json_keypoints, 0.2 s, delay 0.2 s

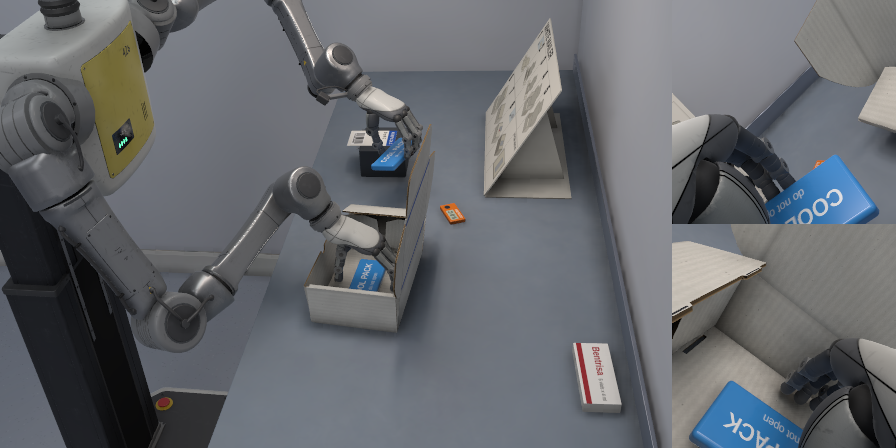R 548 6 23, 3 0 -100, 99 -10 3, 99, tips 9 -7 133, 25 108 135, 7 108 136, -11 109 132. L 573 326 125, 20 -8 -98, -91 35 -21, 53, tips 12 -13 134, 25 -82 136, 6 -82 135, -11 -82 131. Base. Camera 771 -1215 988, -18 81 -56, 98 17 -8
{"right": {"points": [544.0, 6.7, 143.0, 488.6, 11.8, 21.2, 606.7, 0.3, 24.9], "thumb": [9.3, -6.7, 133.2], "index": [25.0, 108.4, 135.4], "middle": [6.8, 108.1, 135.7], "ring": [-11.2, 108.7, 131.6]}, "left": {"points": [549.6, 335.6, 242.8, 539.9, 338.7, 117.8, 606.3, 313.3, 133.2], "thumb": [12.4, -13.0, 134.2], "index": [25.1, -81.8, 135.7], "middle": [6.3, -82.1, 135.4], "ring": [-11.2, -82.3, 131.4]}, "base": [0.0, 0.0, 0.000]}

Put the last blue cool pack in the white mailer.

{"right": {"points": [525.1, 8.3, 208.7, 485.7, 11.9, 80.8, 602.4, 0.5, 99.6], "thumb": [9.6, -6.6, 133.2], "index": [24.4, 107.6, 135.5], "middle": [6.7, 108.3, 135.7], "ring": [-11.1, 108.9, 131.6]}, "left": {"points": [540.1, 248.9, 245.0, 538.8, 249.0, 121.5, 593.1, 232.4, 134.6], "thumb": [13.4, -36.0, 131.2], "index": [24.4, -70.4, 133.8], "middle": [6.0, -74.7, 134.3], "ring": [-11.2, -78.9, 131.0]}, "base": [0.0, -0.1, 0.000]}
